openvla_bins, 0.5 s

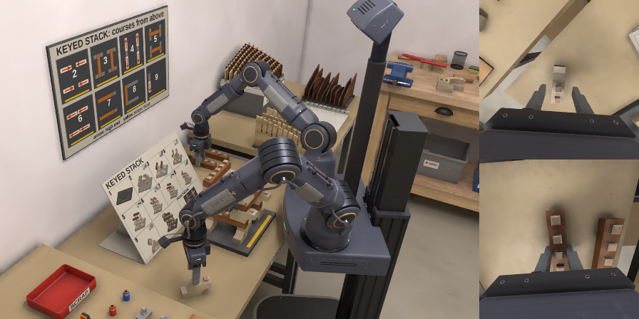R -172 8 2076, -7 86 51, 40 -45 80, 29. L -136 337 1409, -6 85 52, -29 -51 81, 52. Base. Camera 1105, 6 -85 -52

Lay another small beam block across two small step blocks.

129 123 123 128 128 128 0 128 128 128 128 128 128 121 128 128 128
